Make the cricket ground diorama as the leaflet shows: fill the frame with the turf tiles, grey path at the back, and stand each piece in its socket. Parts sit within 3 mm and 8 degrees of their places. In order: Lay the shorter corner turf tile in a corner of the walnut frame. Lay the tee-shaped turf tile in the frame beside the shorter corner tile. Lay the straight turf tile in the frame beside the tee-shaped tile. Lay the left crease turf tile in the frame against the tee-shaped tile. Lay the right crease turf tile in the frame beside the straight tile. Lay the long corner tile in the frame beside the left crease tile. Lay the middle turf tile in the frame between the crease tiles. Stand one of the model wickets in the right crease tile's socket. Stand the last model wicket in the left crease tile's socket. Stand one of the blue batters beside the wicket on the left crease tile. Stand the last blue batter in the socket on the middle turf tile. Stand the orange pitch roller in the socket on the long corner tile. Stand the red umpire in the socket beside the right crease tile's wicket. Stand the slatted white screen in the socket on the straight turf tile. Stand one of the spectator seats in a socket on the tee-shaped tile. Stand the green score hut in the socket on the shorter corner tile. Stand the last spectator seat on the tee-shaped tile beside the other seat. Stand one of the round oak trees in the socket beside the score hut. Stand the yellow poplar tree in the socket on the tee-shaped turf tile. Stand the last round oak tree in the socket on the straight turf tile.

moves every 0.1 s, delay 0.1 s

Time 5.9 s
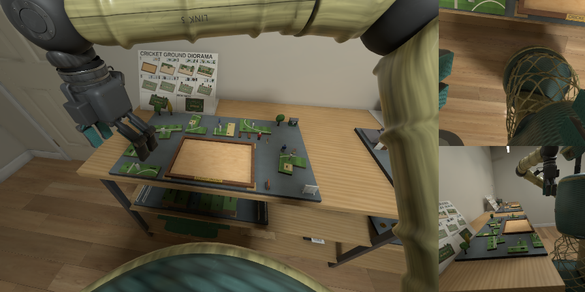C544 R450564317500600500595500468112e570506326 E519544

hold
B499500505
B498500517
B495500532
R498500500 B493500547
R498500499 B492500559
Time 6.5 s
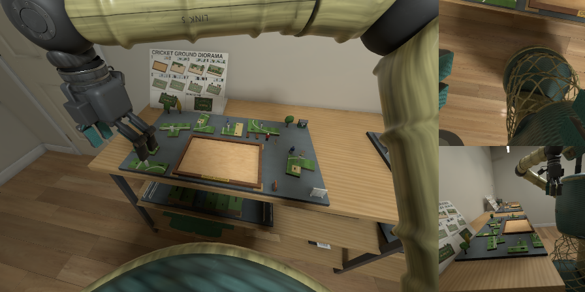C544 R450564317500600500595500468112e572506325 E519544

B491499566
B490499569
R499500499 B490499568
B490499563
B492500553
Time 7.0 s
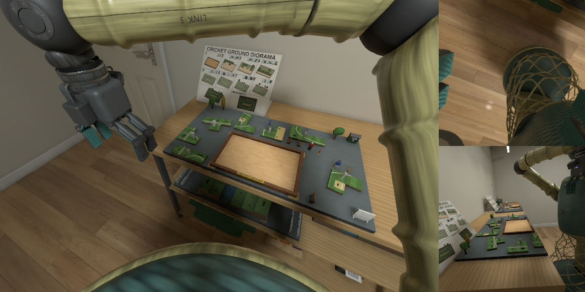C544 R450564317500600500595500468112e572506325 E519544

B494500540
B496500525
R502500500
hold
hold
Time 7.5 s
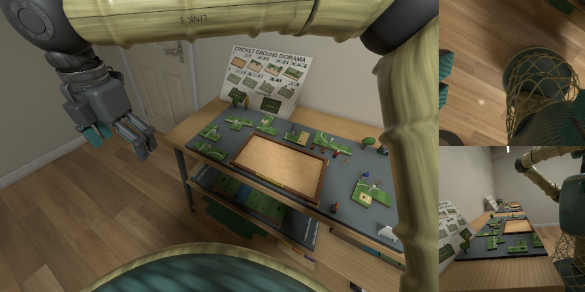C544 R450564317500600500595500468112e570506326 E519544

hold
hold
hold
hold
hold
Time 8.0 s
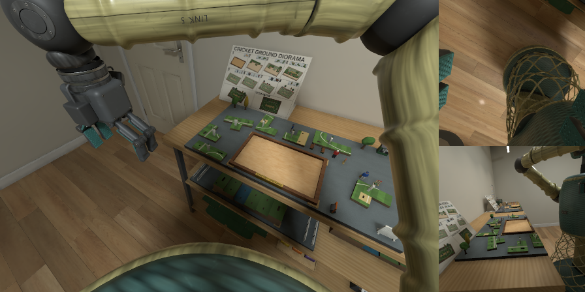C544 R450564317500600500595500468112e570506326 E519544

R499500502501501501500
R497501506501501502500
R496501510502502504500
R494502514503503505500
R494501518504504506500
R492501522504504508500
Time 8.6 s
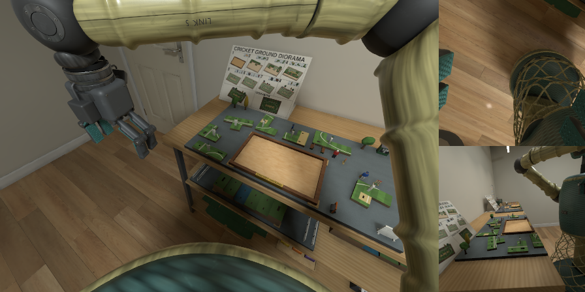C544 R448565322494600503593507465112e572507327 E519544

R491501527505505510500e511502500
R491500531507506511500e512501499
R491498534508506512500e513503499
R491498538508506513500e514505500
R492497542508506514500e516506500
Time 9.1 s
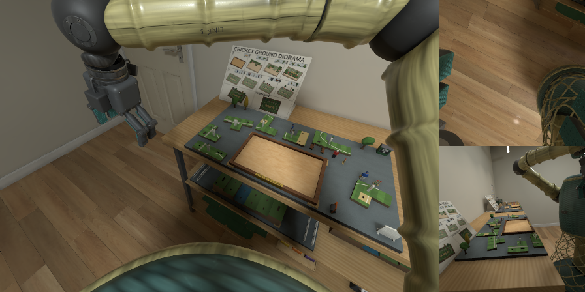C544 R443565336478597514587526458112e576508327 E519544

R492494545509506516500e517506500
R493492547511505516500e518507500
R496490549512505517500e520507500
R498489550511504518500e521508499
R501487550512503518500e522509499
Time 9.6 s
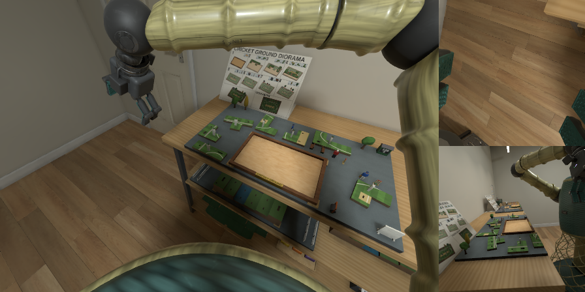C544 R439561363453581535569558458112e586513327 E519544

R504485550513502518500e522510499
R507484548513501517500e523509498
R510483545513500517500e523510497
R513483541514498517500e524512497
R516485538514496516500e525513497
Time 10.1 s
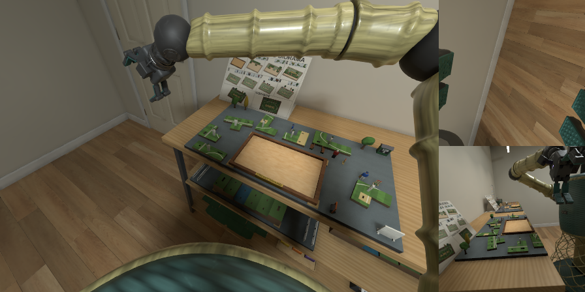C544 R442554387434557550549582471112e595517326 E519544

R518487533513494514500e524513497
R520489527513493513500e524514497
R520491521514491511500e523515497
R515492512514488509500e518513497
R505490501515485506500e511508498
